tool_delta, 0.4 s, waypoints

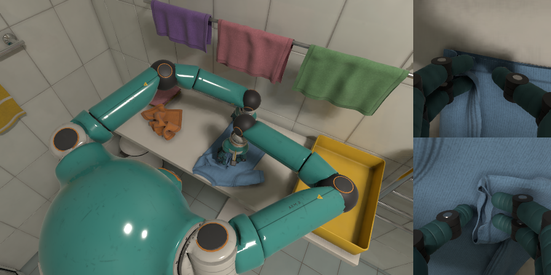R 70 778 483, -14 99 8, -98 -16 14, 18, tips 0 -18 146, 12 17 147, -12 17 147. L 141 777 680, 2 92 39, 83 20 -52, 18, tips 0 18 145, 12 -16 146, -12 -17 147. Base. Camera 1667, -2 79 61, 100 2 0

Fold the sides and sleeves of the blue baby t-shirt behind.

R501461492508504500502t500499500i500501500m500500500 L500515492488500497501t500502500i500499500m500498500
